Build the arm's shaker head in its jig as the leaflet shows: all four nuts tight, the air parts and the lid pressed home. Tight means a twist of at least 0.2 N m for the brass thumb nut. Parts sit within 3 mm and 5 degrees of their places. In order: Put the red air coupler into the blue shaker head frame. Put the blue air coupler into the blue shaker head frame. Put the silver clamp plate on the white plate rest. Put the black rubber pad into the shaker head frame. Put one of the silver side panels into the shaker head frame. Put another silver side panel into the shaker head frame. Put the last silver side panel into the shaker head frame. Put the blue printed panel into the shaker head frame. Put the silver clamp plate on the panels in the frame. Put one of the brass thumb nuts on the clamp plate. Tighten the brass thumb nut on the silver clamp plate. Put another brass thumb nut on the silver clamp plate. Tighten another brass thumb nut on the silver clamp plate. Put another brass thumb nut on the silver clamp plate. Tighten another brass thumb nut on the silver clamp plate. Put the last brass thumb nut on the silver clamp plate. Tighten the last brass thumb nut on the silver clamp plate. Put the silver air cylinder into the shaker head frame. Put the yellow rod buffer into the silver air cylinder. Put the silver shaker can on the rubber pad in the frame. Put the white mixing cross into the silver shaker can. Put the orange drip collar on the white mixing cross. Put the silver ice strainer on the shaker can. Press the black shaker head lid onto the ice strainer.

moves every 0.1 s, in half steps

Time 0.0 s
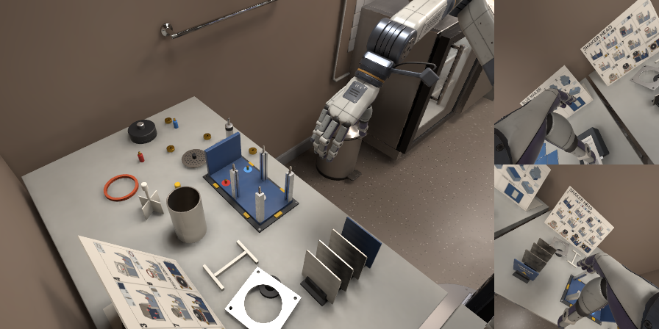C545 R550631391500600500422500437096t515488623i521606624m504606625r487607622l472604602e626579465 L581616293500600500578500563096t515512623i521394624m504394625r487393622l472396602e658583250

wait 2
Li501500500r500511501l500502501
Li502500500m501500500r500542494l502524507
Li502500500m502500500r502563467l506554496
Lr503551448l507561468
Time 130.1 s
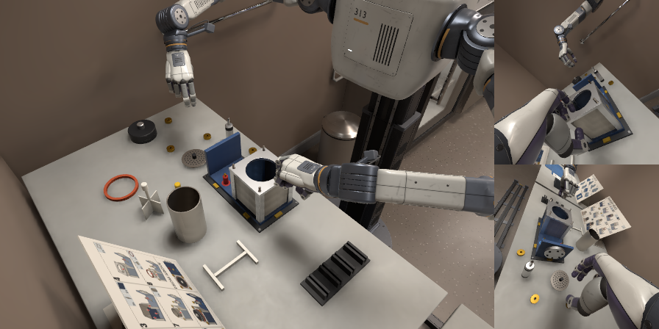C545 R453654471500600500522500402035t515522624i523572625m506572625r490541566l479539559e487605563 L522660387474594523569535436020t517477606i517428608m506456574r490460566l478461559e629615340

R522592521502416500500 L596466419489452486500
R524598520502412500500 L599468416491450483500
R521596519502416500500 L601468414493448483500
R519592515500424500500 L601470414495448481500
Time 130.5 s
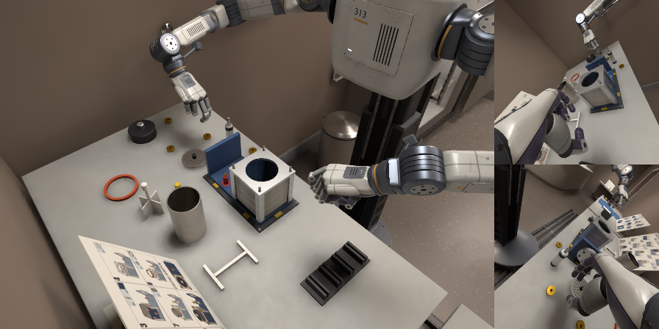C545 R458673475500600500572500431035t515522624i523572625m506572625r490541566l479539559e485624553 L542654369478597508590523462020t517477606i517428608m506456574r490460566l478461559e654602343

R515580514502438500500 L599470412497450480500
R512568512502452502500 L600470412497448480500
R507546507502470502500 L597474414499450482500
R505532505500482500500 L592478419501454482500
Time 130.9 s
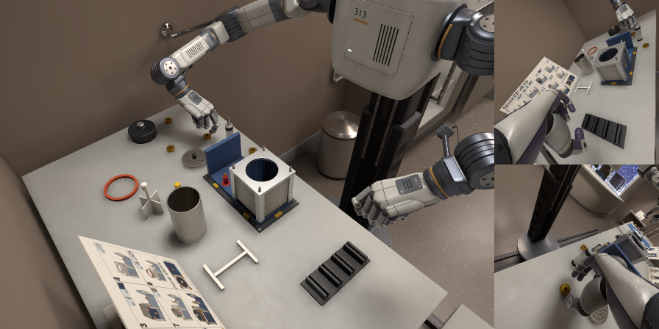C545 R460687477500600500592500460035t515522624i523572625m506572625r490541566l479539559e485632546 L563648351489599500599511497020t517477606i517428608m506456574r490460566l478461559e674595353

R502518502500492500500 L577484430501460484500
R500510500 L561488443502468487500
L544494458500476490500
L529496471501484494500
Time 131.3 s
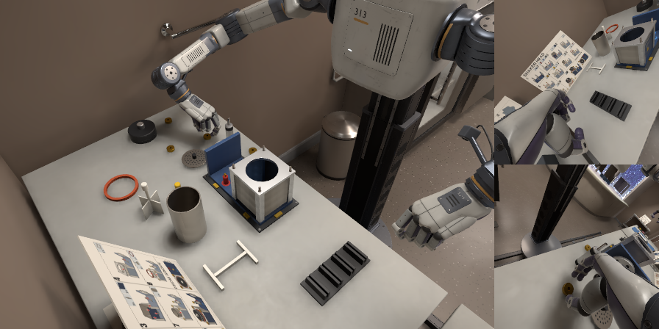C545 R460690477500600500593500463035t515522624i523572625m506572625r490541566l479539559e485633545 L576646340497600500598503519020t517477606i517428608m506456574r490460566l478461559e682592359

L516498485501492496500
L505500495
hold
hold
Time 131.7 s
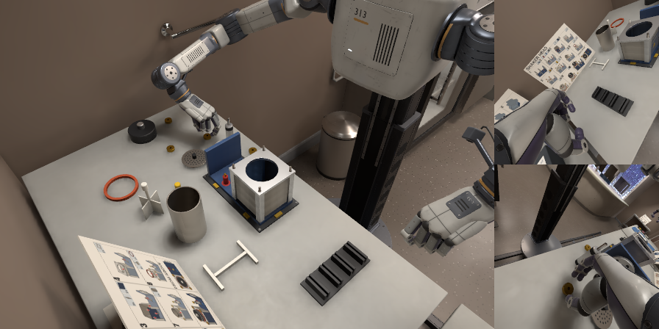C545 R460690477500600500593500463035t515522624i523572625m506572625r490541566l479539559e485633545 L579645337500600500597500524020t517477606i517428608m506456574r490460566l478461559e682592360

hold
R500516502
R498532502
R500536500
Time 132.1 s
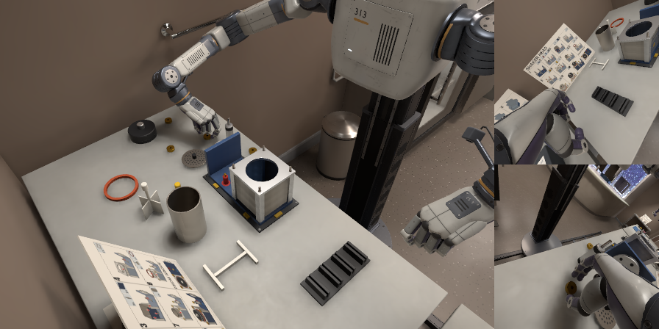C545 R460693477500600500593500463035t515522624i523572625m506572625r490541566l479539559e485634545 L579645337500600500597500524020t517477606i517428608m506456574r490460566l478461559e682592360

R500528498
R500516500
hold
hold
